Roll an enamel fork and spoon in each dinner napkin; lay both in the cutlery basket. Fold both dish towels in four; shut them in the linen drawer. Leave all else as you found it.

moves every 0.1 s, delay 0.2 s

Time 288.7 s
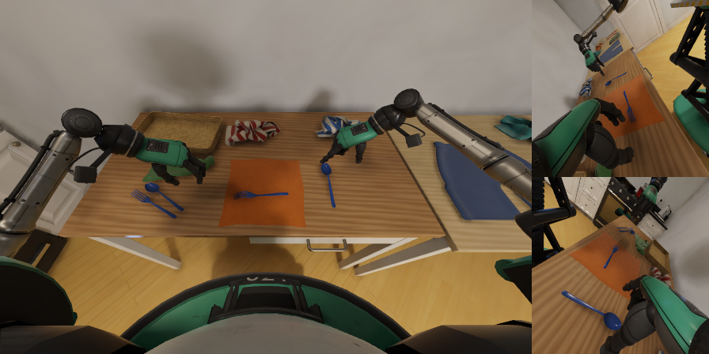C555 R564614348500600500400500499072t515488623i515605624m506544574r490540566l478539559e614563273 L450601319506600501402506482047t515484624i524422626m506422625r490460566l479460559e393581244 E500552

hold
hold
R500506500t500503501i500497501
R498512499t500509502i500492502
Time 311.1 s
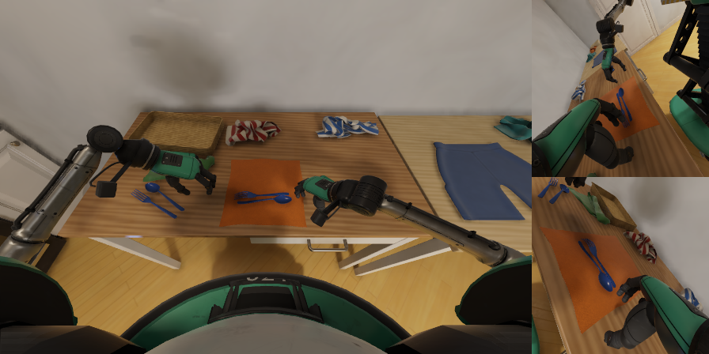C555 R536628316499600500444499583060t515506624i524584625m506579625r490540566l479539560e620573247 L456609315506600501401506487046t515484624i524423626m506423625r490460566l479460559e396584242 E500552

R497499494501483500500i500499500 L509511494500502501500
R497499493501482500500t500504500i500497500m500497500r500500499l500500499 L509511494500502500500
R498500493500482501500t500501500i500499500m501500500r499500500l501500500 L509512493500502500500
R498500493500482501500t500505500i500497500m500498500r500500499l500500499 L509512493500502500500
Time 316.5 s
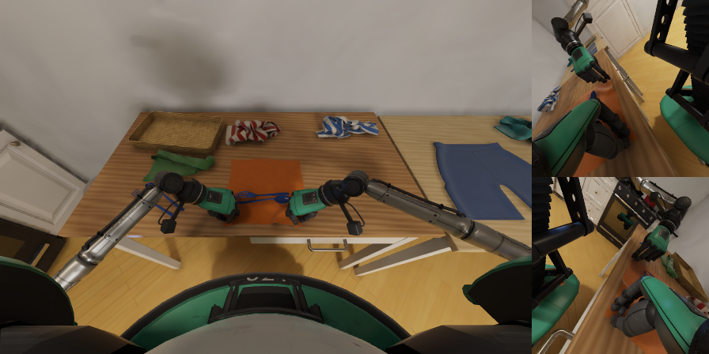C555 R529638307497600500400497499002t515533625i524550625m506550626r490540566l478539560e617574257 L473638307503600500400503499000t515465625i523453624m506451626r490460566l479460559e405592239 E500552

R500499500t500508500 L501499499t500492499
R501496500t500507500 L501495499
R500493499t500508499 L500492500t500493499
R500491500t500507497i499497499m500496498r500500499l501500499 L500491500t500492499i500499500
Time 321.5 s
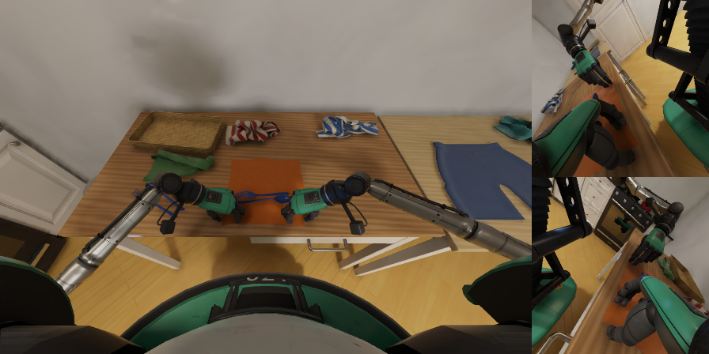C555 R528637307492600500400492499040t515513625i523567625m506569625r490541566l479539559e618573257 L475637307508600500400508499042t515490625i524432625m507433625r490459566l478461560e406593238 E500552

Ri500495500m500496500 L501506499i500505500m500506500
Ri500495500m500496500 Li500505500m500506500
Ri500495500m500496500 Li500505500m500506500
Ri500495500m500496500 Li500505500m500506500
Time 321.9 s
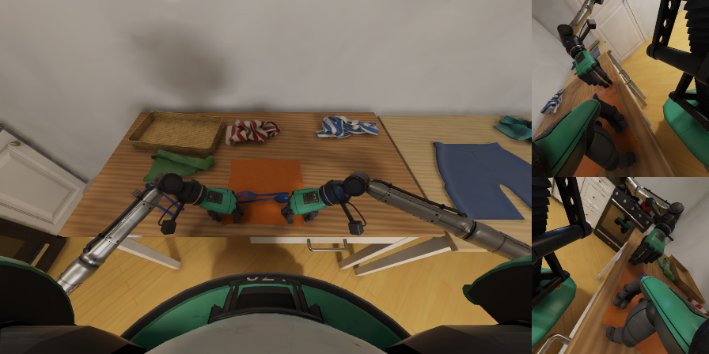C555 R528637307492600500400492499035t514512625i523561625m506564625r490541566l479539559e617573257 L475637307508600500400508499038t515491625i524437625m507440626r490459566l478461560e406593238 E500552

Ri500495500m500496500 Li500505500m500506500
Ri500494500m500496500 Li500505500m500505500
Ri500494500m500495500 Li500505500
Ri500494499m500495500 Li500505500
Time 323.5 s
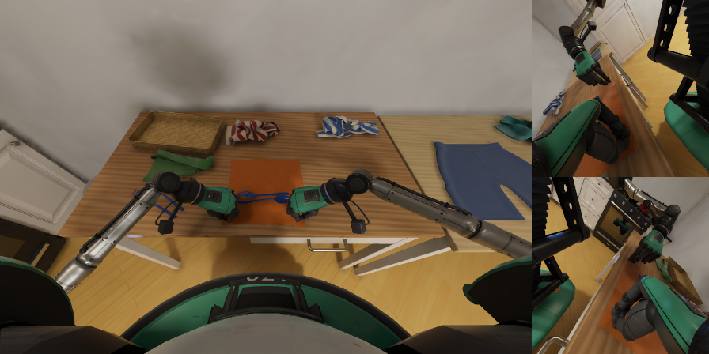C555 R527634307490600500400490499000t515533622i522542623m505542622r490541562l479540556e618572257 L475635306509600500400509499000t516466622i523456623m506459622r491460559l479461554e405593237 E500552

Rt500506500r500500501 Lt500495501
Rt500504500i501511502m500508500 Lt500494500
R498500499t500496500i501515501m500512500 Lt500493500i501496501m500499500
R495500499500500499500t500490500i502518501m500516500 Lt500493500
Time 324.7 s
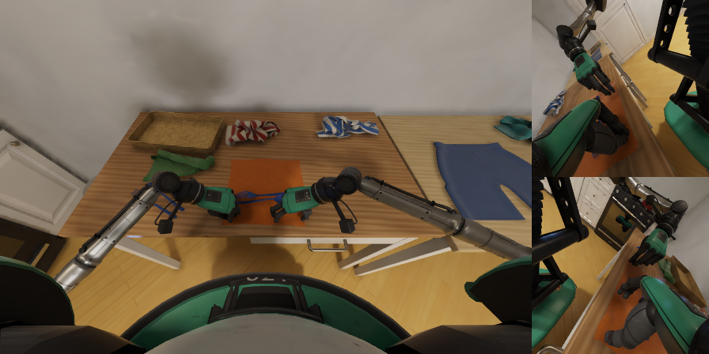C555 R522635306494600500400494499075t515503625i524592626m507592625r490540566l478539560e615575259 L475635306509600500400509499000t514459624i523453624m505452624r491460563l479461556e405592237 E500552

R496500499500500499500 Lt502488496i499502499m500503498l500500498
Ri500501500 Lm500504498r500499498l500499498
Lt503483494i499505498m500506497r500499498
Lt503485494i499504498m500505497l500499498
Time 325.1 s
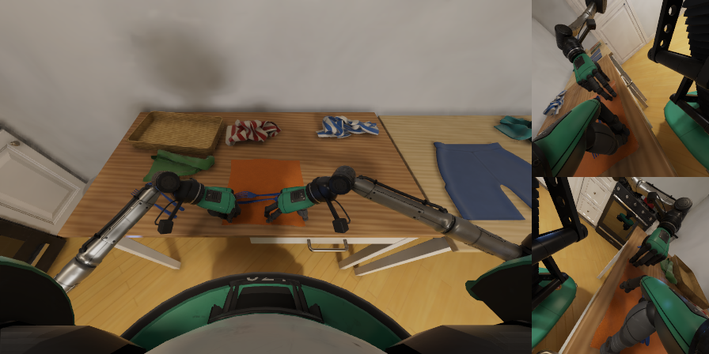C555 R520635306497600500400497499096t515488623i524605624m507606626r490540566l478539560e613577261 L475635306509600500400509499000t514459624i523453624m506452624r490460560l479461554e405592237 E500552

Lt502488496i499502499m499504498r500499498l500499499
Lt501492497i499500499m499502499r499499499
Lt502488495i499502498m499504498r499499500l500500501
Lt502485494i499504498m500505497
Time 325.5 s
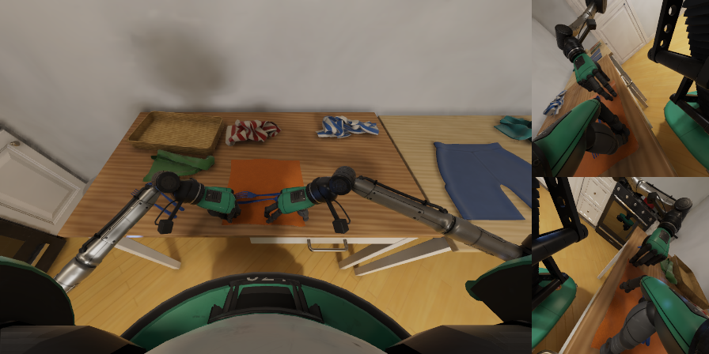C555 R520635306496600500400496499096t515488623i524605625m507606626r490540566l478539560e613577261 L475635306509600500400509499000t514459624i523453624m506452624r490458557l478459552e405592237 E500552

Lt503483493i499505497m500506496r500499499l501500500
Lm499506497l500499499
hold
Lt502484494i498504498m499505498
Lt503484494m500505497l500500499
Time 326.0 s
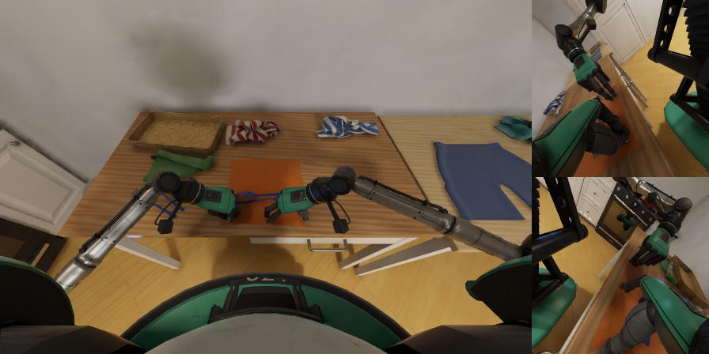C555 R520635306496600500400496499096t515488623i524605625m507606626r490540566l478539560e613577261 L475635306509600500400509499000t514459624i523454624m506452624r490457557l478459552e405592237 E500552

Lr500500499
hold
hold
hold
Lr500499500
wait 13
R500502500
R500504500500500501500
R499505500
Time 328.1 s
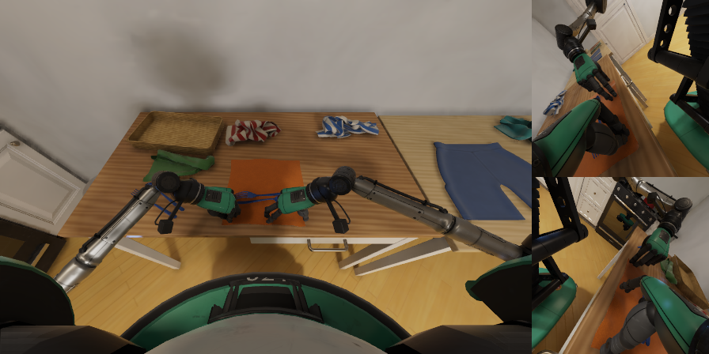C555 R520635306496600500400496499096t515488623i524605625m507606626r490540566l478539560e613577261 L475635306509600500400509499000t514459624i522454624m506452624r490457556l478458551e405592237 E500552

R500505500500500502500
R500505501
R501505501
R500503500
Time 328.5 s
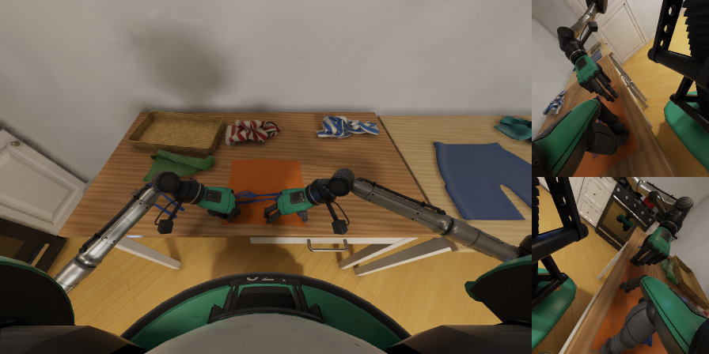C555 R520637306495600499400495499096t515488623i524605625m507606626r490540566l478539560e613578260 L475635306509600500400509499000t514459624i522454624m506452624r490457556l478458551e405592237 E500552

hold
hold
R500501500500500501500
R499501500
R496501499
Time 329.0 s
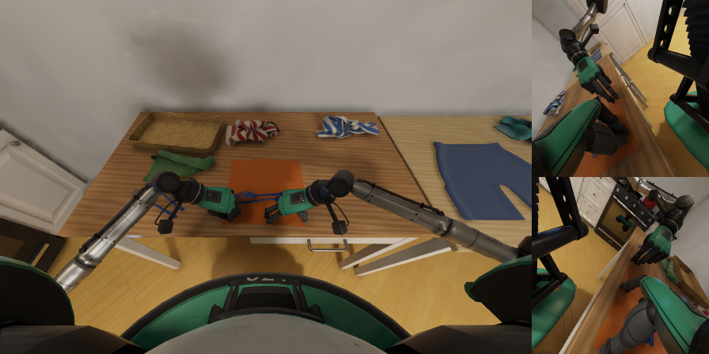C555 R520638307495600500400495499096t515487623i524605625m507606626r490540566l478539560e612578260 L475635306509600500400509499000t514459624i522454624m506452624r490457556l478458551e405592237 E500552

R493501499
R492501499t500503501
R492501500
R493500500t501504501
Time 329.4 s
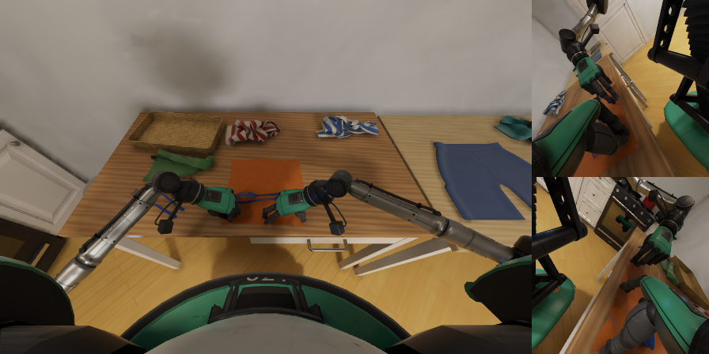C555 R518638306494600500400494499096t515486622i524605625m507606626r490540566l478539560e611579261 L475635306509600500400509499000t514459624i522454624m506452624r490457556l478458551e405592237 E500552

R493500500t501505501
R493501500
R492501500t501505501
R492501500
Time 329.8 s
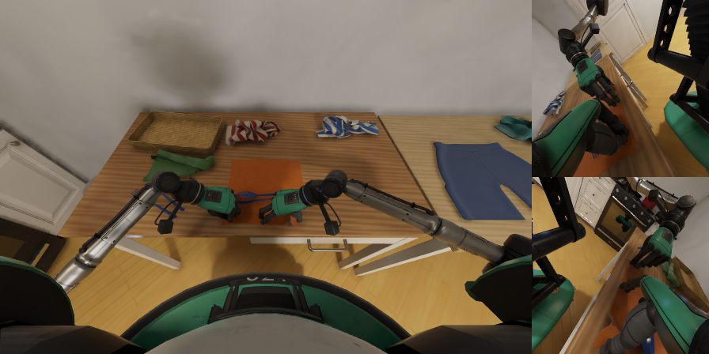C555 R515638306494600500400494499096t515488623i524605625m507606626r490540566l478539560e610580262 L475635306509600500400509499000t514459624i522454624m506452624r490457556l478458551e405592237 E500552

R493501500
hold
hold
hold
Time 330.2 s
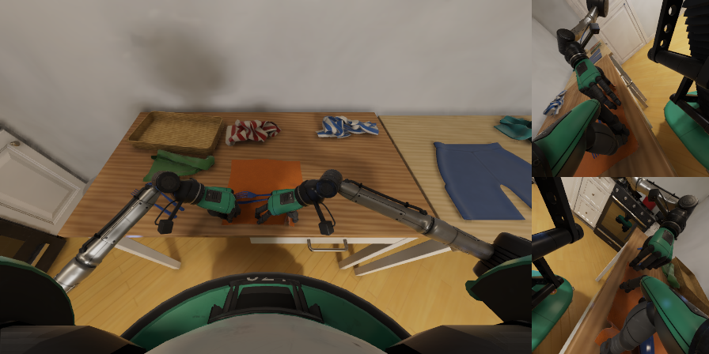C555 R512638306494600500400494499096t516490623i524605625m507606626r490540566l478539560e608581263 L475635306509600500400509499000t514459624i522454624m506452624r490457556l478458551e405592237 E500552

hold
Rt500502500
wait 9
Rt499501501
hold
hold
hold
hold
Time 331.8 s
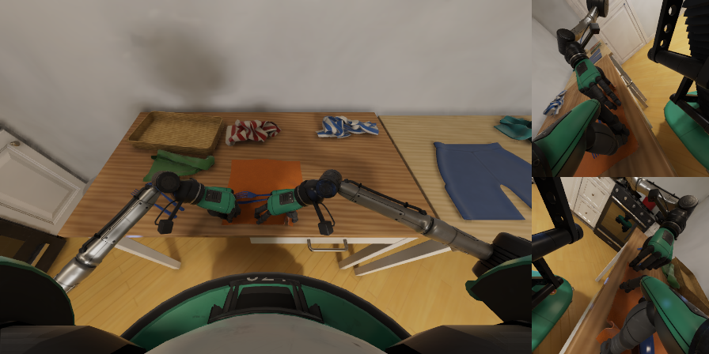C555 R512638306494600500400494499096t515491623i524605625m507606626r490540566l478539560e608581263 L475635306509600500400509499000t514459624i522454624m506452624r490457556l478458551e405592237 E500552

Rt500501500
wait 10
R502501500500500499500t499510503i500495501m500496500
R504500500500500498500t499510502i500495501
R505499500t499508501i500496500m500496500
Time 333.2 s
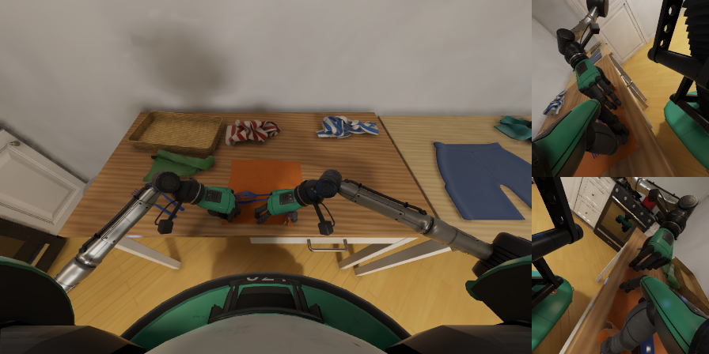C555 R512638306494600500400494499096t516491623i524604625m507606626r490540566l478539560e608581263 L475635306509600500400509499000t514459624i522453624m506452624r490457556l478458551e405592237 E500552

R505499499t500503500i500501499m500496500
R506500500500500500500t500501499i500503498m500496500
R506500500t500502500i500504498m500496500
R506500500t500503500i500509498m500496500
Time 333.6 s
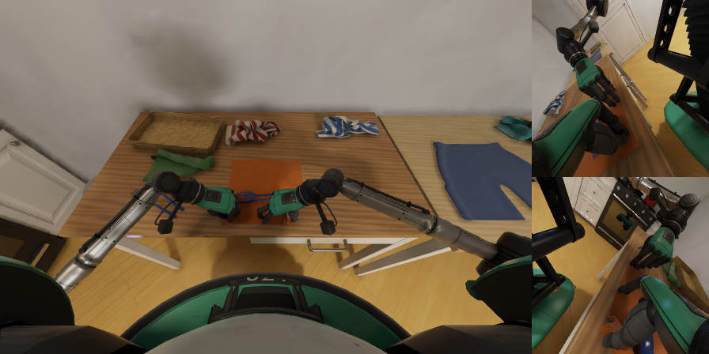C555 R514637306496600500400496499083t515500625i523595627m506600626r490540566l478539560e608581263 L475635306509600500400509499000t514459624i522453624m506452624r490457556l478458551e405592237 E500552

R506500500t500504500m500496500
R506500500m500495500
R506500500t500503500m500495500
R505501500t500503500m500495500
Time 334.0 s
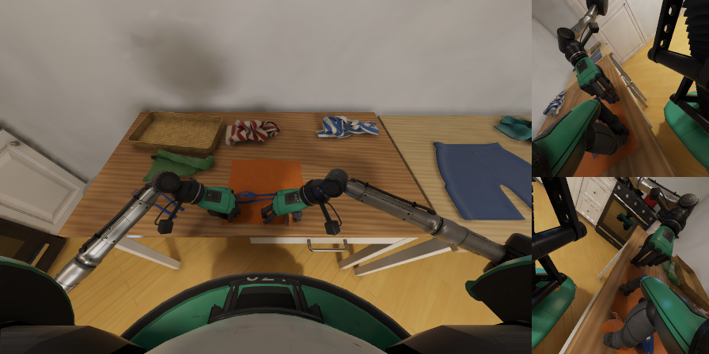C555 R517638306497600500400497499080t515504625i523601626m506595626r490540566l478539560e610579262 L475635306509600500400509499000t514459624i522453624m506452624r490457556l478458551e405592237 E500552

R505501500t500503500m500495500
R505502500t500503500m500495500
R505502500t500503500m500495500
R504502500t500503500m500495500
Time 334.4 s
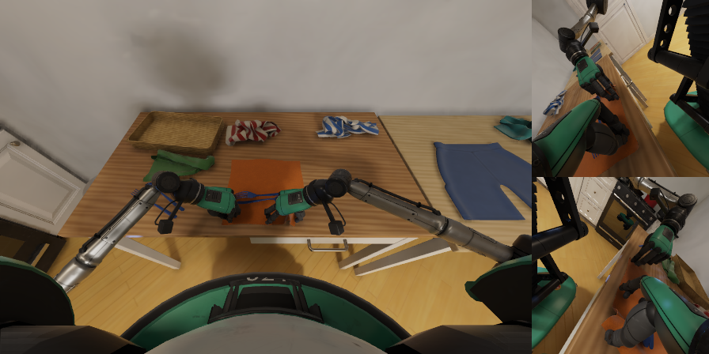C555 R519638306497600500400497499072t515508625i523602626m506589626r490540566l478539560e611579261 L475635306509600500400509499000t514459624i522453624m506452624r490457556l478458551e405592237 E500552

Rt500503500m500495500
Rt500503500m500495500
Rm500495500
Rm500495500
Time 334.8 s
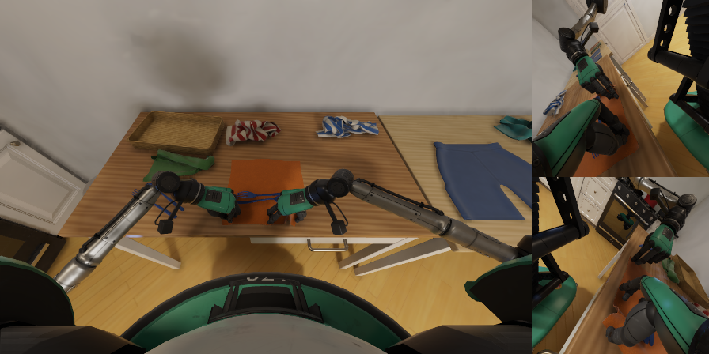C555 R520638306497600500400497499065t515512625i523602626m506583626r490540566l478539560e612578261 L475635306509600500400509499000t514459624i522453624m506452624r490457556l478458551e405592237 E500552

Rt500503500m500494500
Rm500495500
Rm500494500 Li499505497
R500501500t500498500m500494500
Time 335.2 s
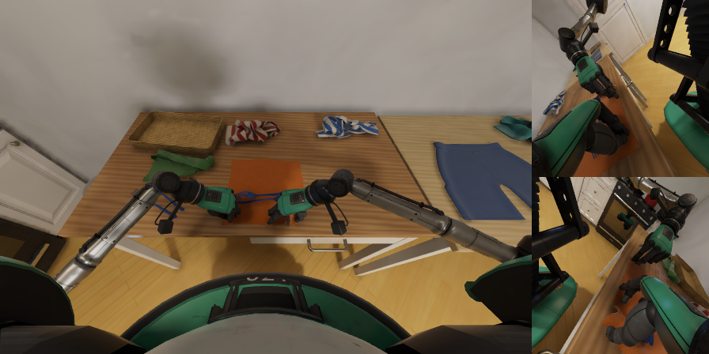C555 R520638306497600500400497499061t515513625i523602626m506576626r490540566l478539560e612578261 L475635306509600500400509499000t514459624i522453624m506452624r490457556l478458551e405592237 E500552

R500499501m500494500
R500496501m500494500
R500493502m500494500
R500491501m500494500 L500499500
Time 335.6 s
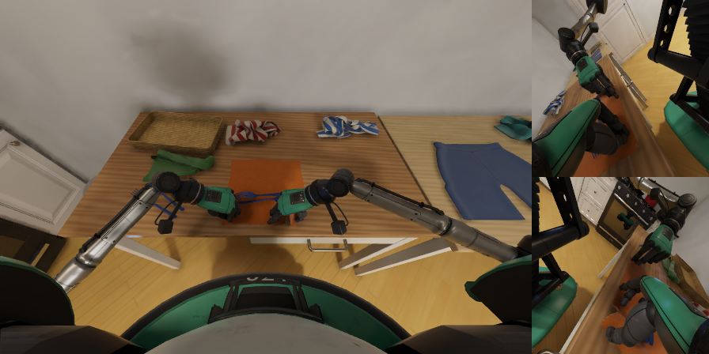C555 R520637307497600500400497499059t515512624i523602626m506569626r490540566l478539560e612578261 L475635306509600500400509499000t514459624i523454624m506452624r490457556l478458551e405592237 E500552

R500492501m500494500
R500493500m500494500
R500495500m500494500
Rm500494500
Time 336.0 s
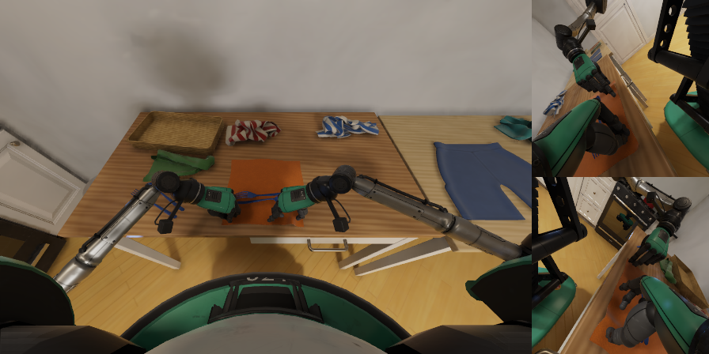C555 R520634307497600500400497499056t515511625i523602626m506562626r490540566l478539560e613577261 L475635306509600500400509499000t514459624i523454624m506452624r490457556l478458551e405592237 E500552

Rm500494500
Rm500494500
Rt500504500i501500500m500498499
Rt501512499i500496501m500496497r500500497l501500498
